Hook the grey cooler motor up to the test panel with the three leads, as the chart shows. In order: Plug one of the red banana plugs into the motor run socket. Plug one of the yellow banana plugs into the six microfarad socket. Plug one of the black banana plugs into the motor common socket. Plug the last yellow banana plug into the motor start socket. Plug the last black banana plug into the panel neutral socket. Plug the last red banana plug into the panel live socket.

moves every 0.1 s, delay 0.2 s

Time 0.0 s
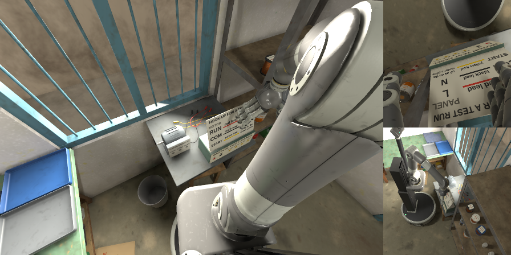C555 R573636362500600500401500484153t500408676i530590678m500590678r470590678e538524281

hold
B500500498
B499500492
B499500484
B499500477
R501500500 B498500469
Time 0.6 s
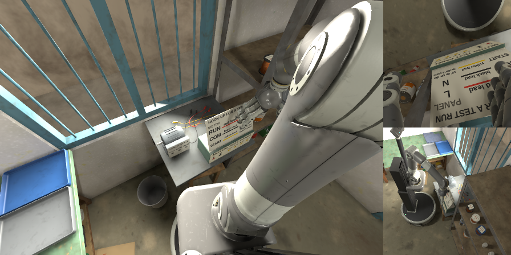C555 R573636362500600500401500484153t500408676i530590678m500590678r470590678e538524281

B497500462
B497500456
B497500449
B497500443
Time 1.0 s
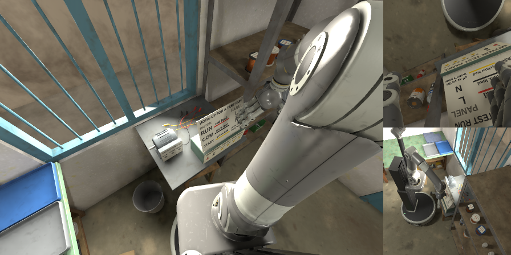C555 R574636362500600500401500484153t500408676i530590678m500590678r470590678e537524281

B496500438
B495500433
R501500499 B495500430
B495500426
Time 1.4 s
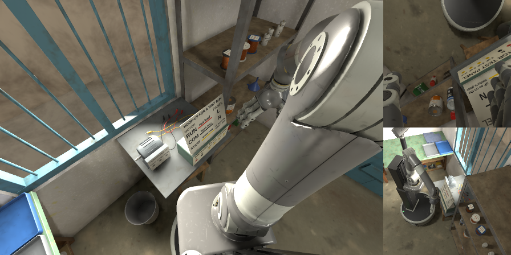C555 R574636362500600500401500484153t500408676i530590678m500590678r470590678e537524281

B495500423
B495500421
B495500420
B495500419
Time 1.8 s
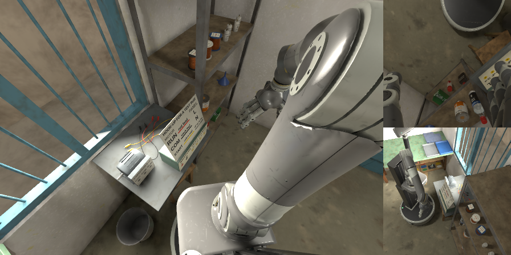C555 R574637362500600500401500484153t500408676i530590678m500590678r470590678e538524281

B495500419
B494500420
B494500421
B495500423
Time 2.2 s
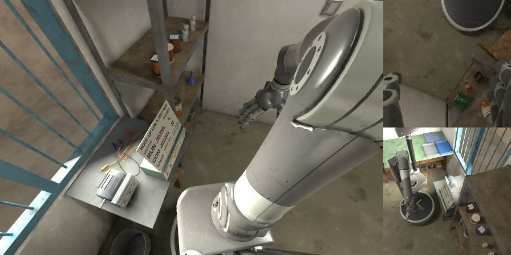C555 R574637362500600500401500484153t500408676i530590678m500590678r470590678e538524281

B495500427
B495500431
B496500435
B496500440
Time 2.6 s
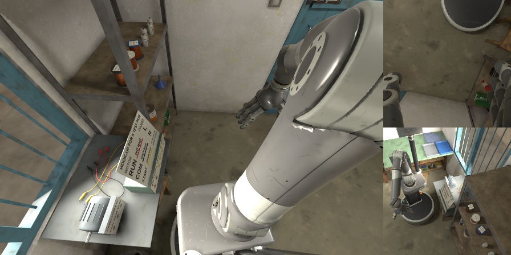C555 R574637362500600500401500484153t500408676i530590678m500590678r470590678e538524281

B496500446
B497500452
R499499500 B497500459
R499500501 B498500466
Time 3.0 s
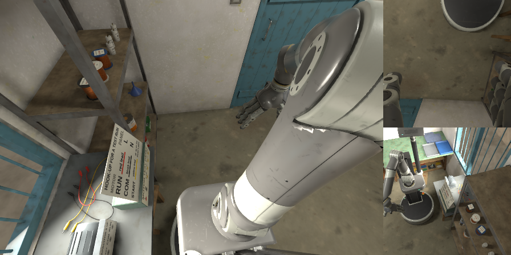C555 R574637362500600500401500484153t500408676i530590678m500590678r470590678e537524281

B498500473
B498500480
B499500488
R499500500
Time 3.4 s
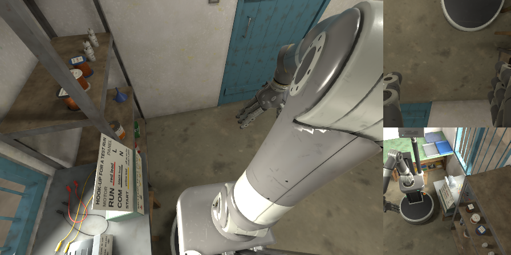C555 R574637362500600500401500484153t500408676i530590678m500590678r470590678e537524281

B507500500
B520500501
B534500501
B544500502
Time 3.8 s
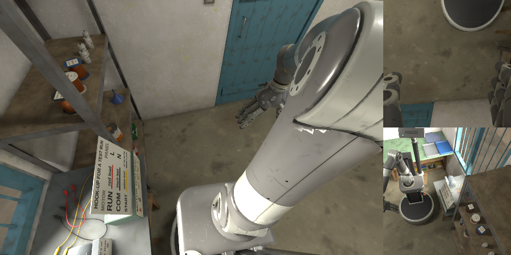C555 R573636363500600501401500484153t500408676i530590678m500590678r470590678e538524282

B552500502
B557501502
B560501501
B557500498
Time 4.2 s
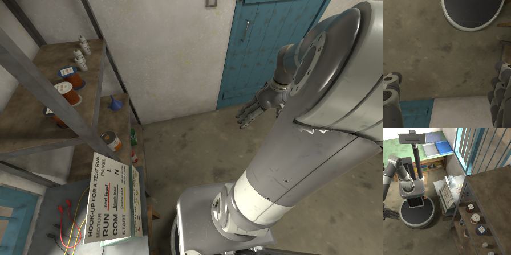C555 R573636362500600501401500484153t500408676i530590678m500590678r470590678e538524281

B552500498
B543500500
R500499499 B532500500
B518500500
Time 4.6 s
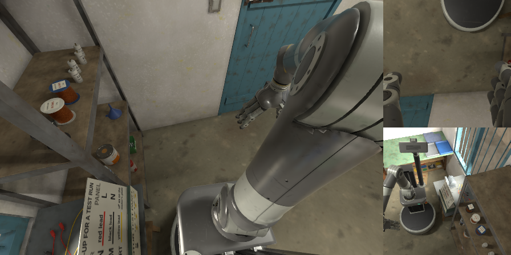C555 R573637362500600500401500484153t500408676i530590678m500590678r470590678e538524281

hold
B500500504
B500500510
B500500518
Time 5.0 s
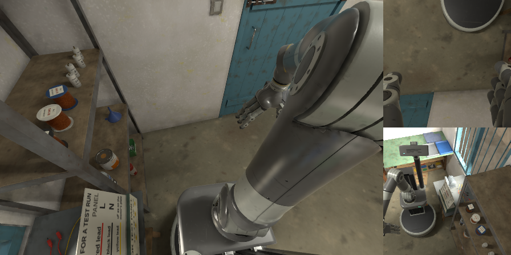C555 R573636362500600500401500484153t500408676i530590678m500590678r470590678e538524281

B500500524
R499499499 B500500530
B500500537
B499500543
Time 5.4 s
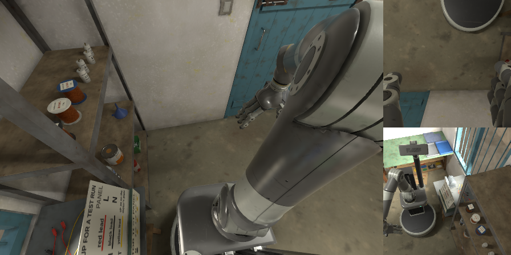C555 R573636362500600500401500484153t500408676i530590678m500590678r470590678e538524281

B500500548
R500500500 B500500553
B500500558
B500500562
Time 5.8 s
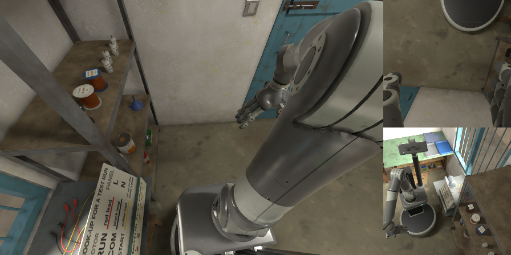C555 R573636362500600500401500484153t500408676i530590678m500590678r470590678e538524281

B500500566
R499500500 B500500571
B500500574
B500500576
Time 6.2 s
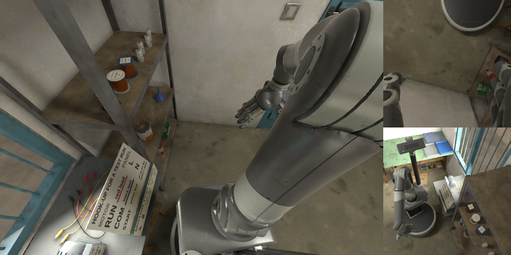C555 R573636362500600500401500484153t500408676i530590678m500590678r470590678e538524281

B500500578
B500500580
B500500581
B500500582
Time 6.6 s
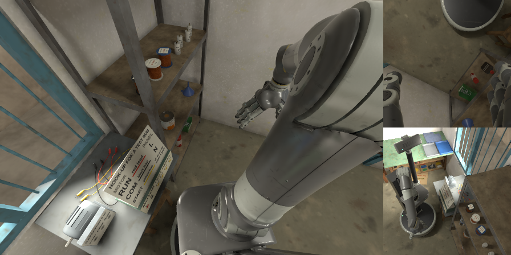C555 R573637362500600500401500484153t500408676i530590678m500590678r470590678e538524281

B500500582
B500500582
B501500581
B501500580
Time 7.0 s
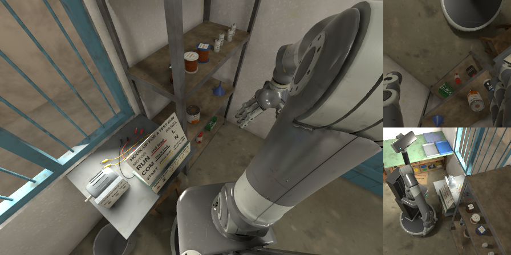C555 R573636362500600500401500484153t500408676i530590678m500590678r470590678e538524281

B500500578
B500500575
B500500572
B500500569
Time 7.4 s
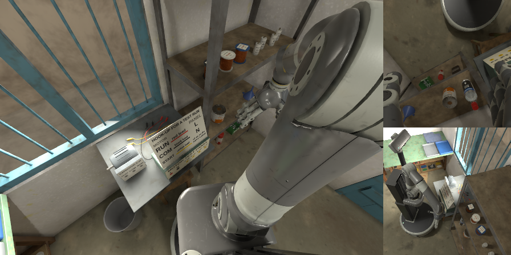C555 R573636362500600500401500484153t500408676i530590678m500590678r470590678e538524281

B500500565
B500500560
B500500555
R501500500 B500500551
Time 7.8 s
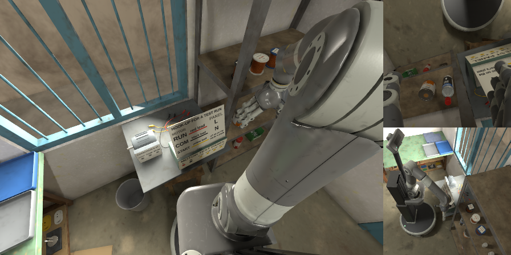C555 R573636362500600500401500484153t500408676i530590678m500590678r470590678e538524281

B500500546
B500500540
B500500534
B500500527
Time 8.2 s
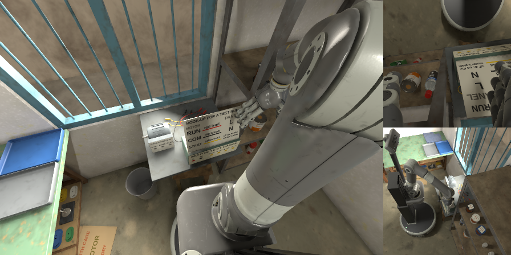C555 R573636362500600500401500484153t500408676i530590678m500590678r470590678e538524281

B500500521
R501500499 B500500515
B500500508
hold
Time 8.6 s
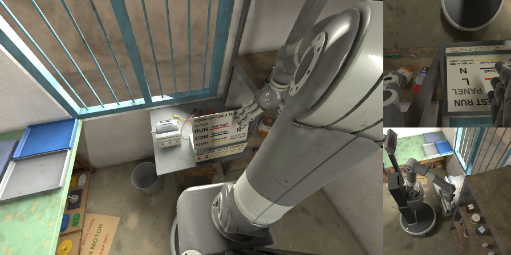C555 R573637362500600500401500484153t500408676i530590678m500590678r470590678e538524281

hold
hold
Ri500504498r500504498
Ri500515493r500515493
Ri500524487r500524487
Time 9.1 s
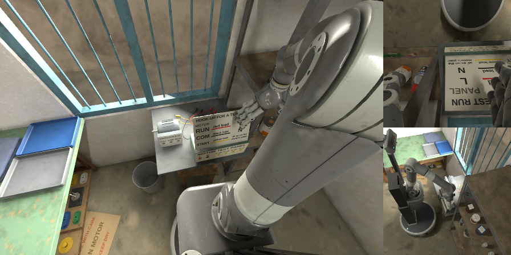C555 R573637362500600500401500484153t500408676i530591678m500590678r470591678e538524281

Ri500527483r500527483
Ri500520485r500520485
hold
hold
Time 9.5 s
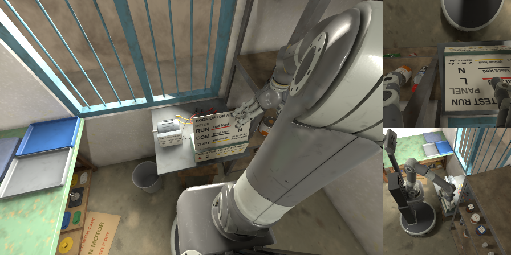C555 R573637362500600500401500484153t500407676i530620661m500590678r470620661e538524281

Ri500502498r500502498
R499500500t500503500m500498500
R494498503499501500500t500511500m500489500
R489495508499503500500t500512500m500488500
R483493514498505500500t500510499m500490499
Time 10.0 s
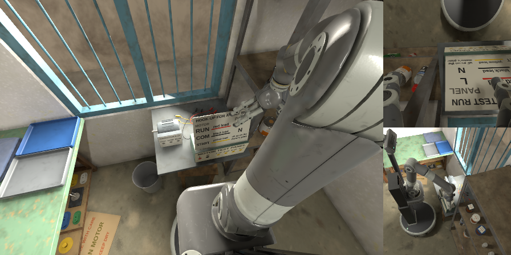C555 R573636362500600500401500484153t500410676i530624657m500588678r470624657e537524281

R477492519497507500500t500508499m500490499
R471492526496510499500t500507500m500489500
R465493532495512499500t500506500m500488500
R460500535495514499500t500507500m500488500
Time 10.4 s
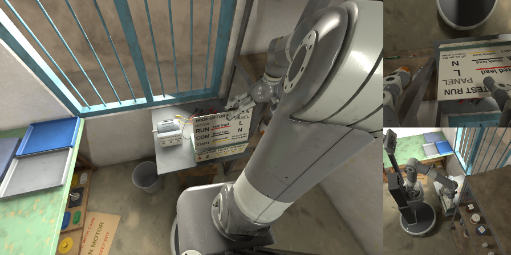C555 R564633369500600497400500494127t500423676i530624657m500572678r470624657e536525287

R458509535495515499500t500507500m500488500
R458519532494516500500t500508500m500488500
R459528528494517501500t500508499m500488500
R461535522495518502500t500510500m500488496
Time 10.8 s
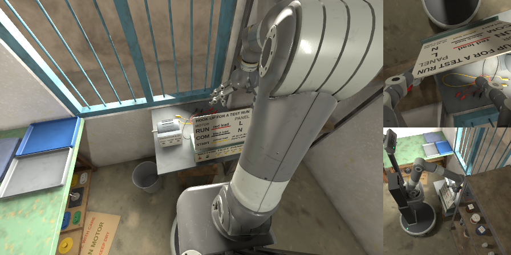C555 R546635384501599488401503516104t500430676i530624657m500558678r470624657e532530304

R464542516496519503500t500511500m500488490
R466542511497519503500t500510500m500487483
R466544509498520504500t500510500m500488487
R466544508498520505500t500509500m500489492
